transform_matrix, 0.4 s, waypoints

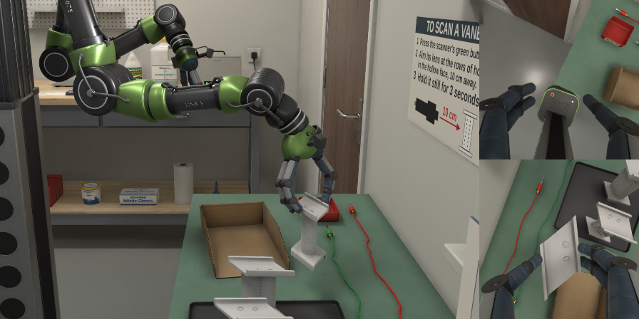R 576 -442 1014, 11 -31 -95, -94 -34 0, 52, tips 0 -33 145, 12 36 147, -12 36 147. L 375 148 1120, 23 6 -97, 26 -97 0, 72, tips 0 45 146, 12 -44 147, -12 -44 147. Base. Camera 326 -1427 1397, 11 95 -28, 99 -11 0
right matrix: 0.321 -0.941 0.108 0.576 -0.889 -0.339 -0.307 -0.442 0.326 0.003 -0.945 1.014; gripper: 0.052; thumb: 0.000 -0.033 0.145; index: 0.012 0.036 0.147; middle: -0.012 0.036 0.147
left matrix: 0.938 0.256 0.234 0.375 0.249 -0.967 0.062 0.148 0.242 0.000 -0.970 1.120; gripper: 0.072; thumb: 0.000 0.045 0.146; index: 0.012 -0.044 0.147; middle: -0.012 -0.044 0.147
base: 0.000 0.000 0.000

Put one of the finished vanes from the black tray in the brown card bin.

right matrix: 0.712 -0.662 0.235 0.537 -0.625 -0.749 -0.219 -0.308 0.321 0.009 -0.947 1.019; gripper: 0.037; thumb: 0.000 -0.007 0.136; index: 0.012 0.013 0.141; middle: -0.012 0.014 0.142
left matrix: 0.938 0.256 0.235 0.375 0.249 -0.967 0.062 0.148 0.243 0.000 -0.970 1.120; thumb: 0.000 0.046 0.146
